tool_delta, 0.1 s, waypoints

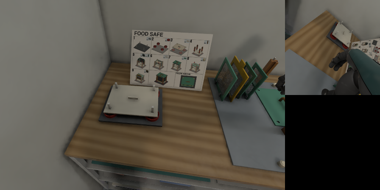R 488 309 308, -1 100 0, -99 -1 12, 51, tips 15 13 124, 24 80 126, 7 80 125, -10 40 66, -22 39 59. Base. Head -7 47. Camera 560, 0 73 68, 100 0 0

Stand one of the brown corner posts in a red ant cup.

R501500500500500500499t500500500i500499500m500499500r500500500l500499500 B485447500 E497499
